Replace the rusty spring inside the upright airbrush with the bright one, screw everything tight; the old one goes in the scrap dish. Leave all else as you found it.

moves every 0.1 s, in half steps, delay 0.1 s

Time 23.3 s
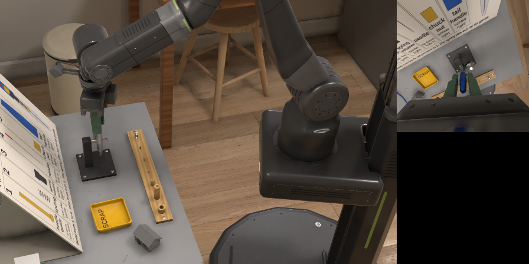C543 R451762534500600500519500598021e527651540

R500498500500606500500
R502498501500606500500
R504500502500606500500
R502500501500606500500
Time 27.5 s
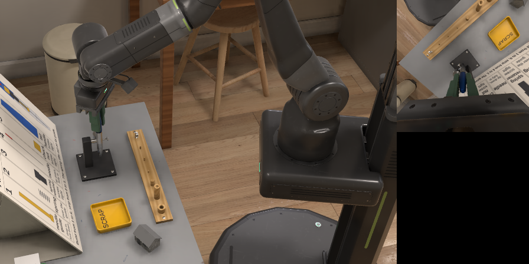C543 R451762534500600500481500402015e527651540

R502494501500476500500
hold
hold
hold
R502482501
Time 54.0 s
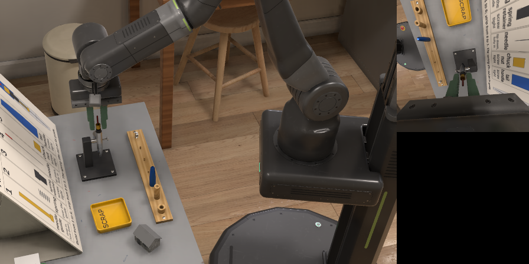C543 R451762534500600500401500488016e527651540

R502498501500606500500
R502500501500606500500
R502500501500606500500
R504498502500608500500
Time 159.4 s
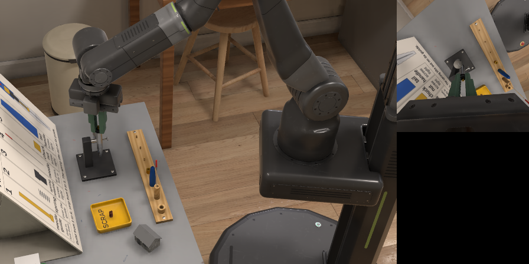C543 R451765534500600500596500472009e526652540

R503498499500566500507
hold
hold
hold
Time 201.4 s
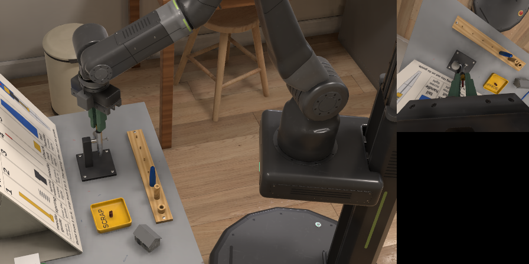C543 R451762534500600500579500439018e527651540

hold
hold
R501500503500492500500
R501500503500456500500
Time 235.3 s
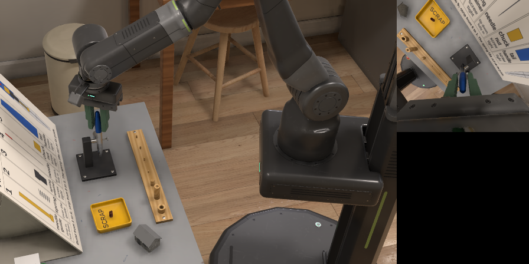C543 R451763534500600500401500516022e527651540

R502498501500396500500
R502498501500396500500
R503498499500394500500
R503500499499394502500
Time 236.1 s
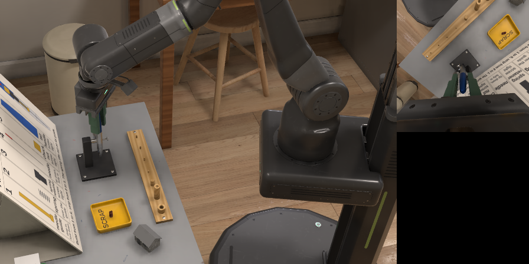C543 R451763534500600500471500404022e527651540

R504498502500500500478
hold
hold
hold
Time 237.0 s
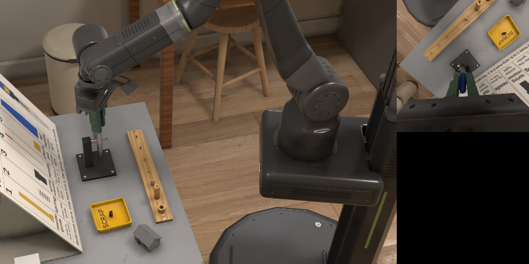C543 R451763534500600500460500408015e527651540

R502498501500612500500
R502498501500612500500
R502498501500612500500
R501498503502612501500
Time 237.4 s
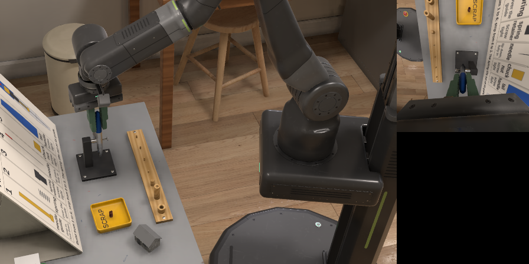C543 R451763534500600500406500467015e527651540

R501498503502612501500
R502498501500612500500
R502498501500612500500
R502498501500612500500
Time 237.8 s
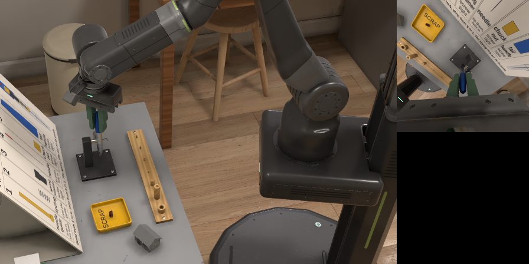C543 R451763534500600500412500548015e527651540

R502498501500612500500
R502498501500612500500
R502498501500610500500
R504498502500610500500
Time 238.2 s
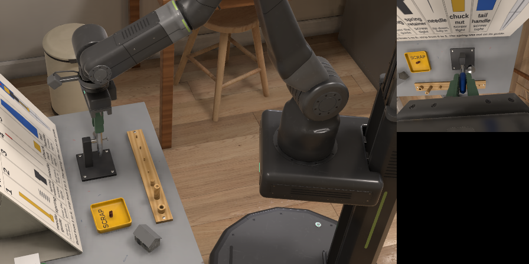C543 R451763534500600500476500597015e527651540

R504498502500612500500
R504498502500612500500
R504498502500612500500
R502498501500612500500
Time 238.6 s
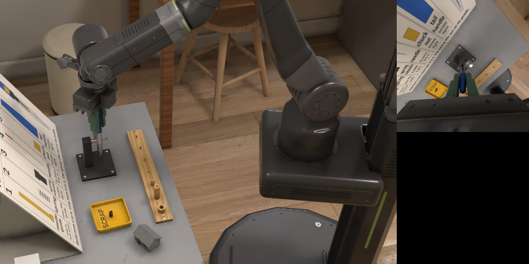C543 R451763534500600500555500583015e527651540

R502498501500614500500
R502498501500614500500
R502498501500614500500
R502500501500612500500
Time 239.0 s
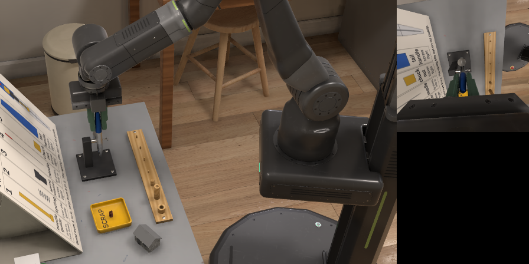C543 R451763534500600500599500515015e527651540

R502500501500614500500
R502500501500614500500
R502498501499606502500
R502498501500568500500
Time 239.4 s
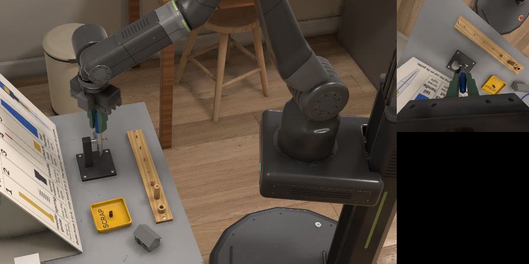C543 R451763534501600500578500437015e527651540

hold
R502498501502504501500
hold
hold
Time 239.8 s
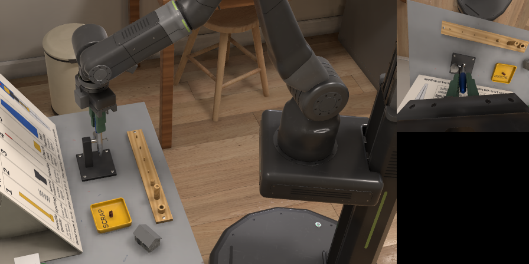C543 R451763534500600500556500417015e527651540

R502498501500500500515
R502498501500500500511
hold
hold
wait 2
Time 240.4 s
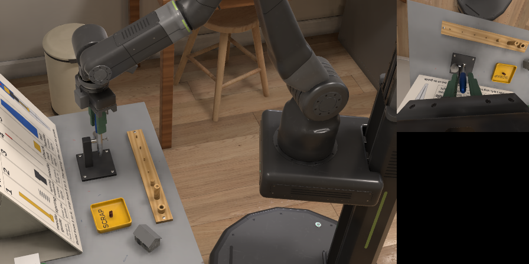C543 R451763534500600500556500417030e527651540

hold
hold
R502484501499496502534
R502468501499492502500
R504456502500490500500
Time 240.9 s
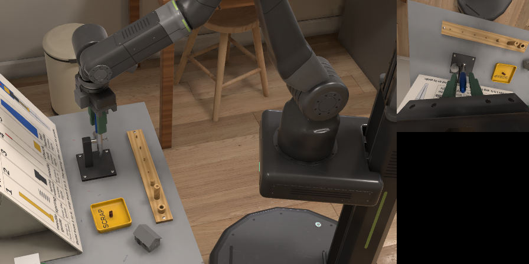C543 R451762534500600500557500418026e527651540

R502450501500488500500
R502448501500484500500
R504448502500482500500
R512444502500480500500
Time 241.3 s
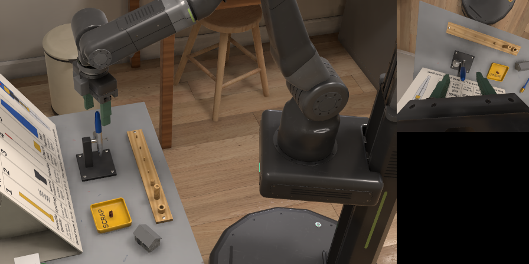C543 R451752534500600500565500424060e532648541

R528438504500476500500
R549436507500472500500
R565442511500470500500
R572454510500472500500
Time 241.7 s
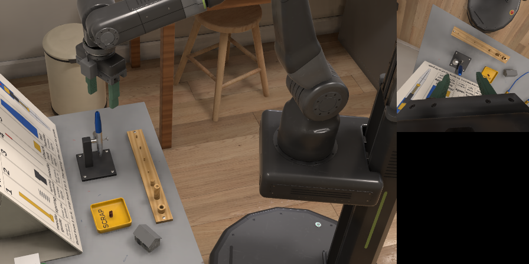C543 R456739535500600500577500436060e541644544

R570468509501476498500
R561482509501480498500
R550492509500486500500
R534502505498490499500
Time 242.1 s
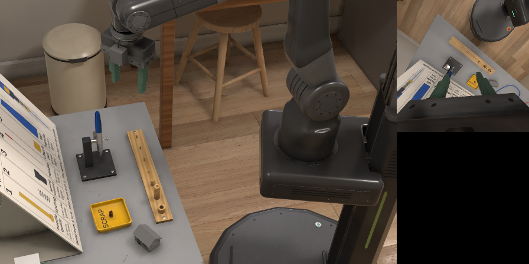C543 R471732537500600500588500452060e556639548

R521508503
R510506503501498498500
hold
hold
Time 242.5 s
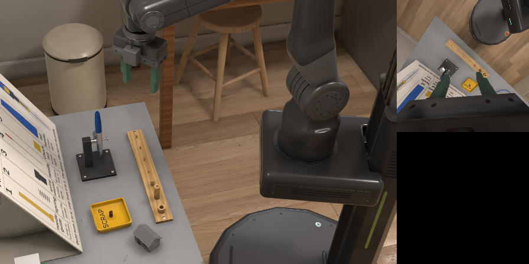C543 R476733538500600500590500456060e560638549

hold
hold
hold
hold
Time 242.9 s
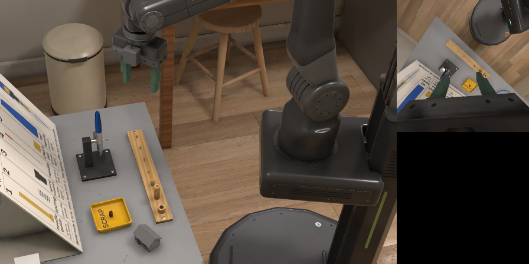C543 R476733538500600500590500456060e560638549

hold
hold
hold
hold
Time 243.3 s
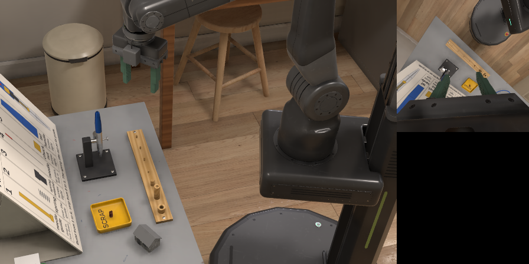C543 R476733538500600500590500456060e560638549

done
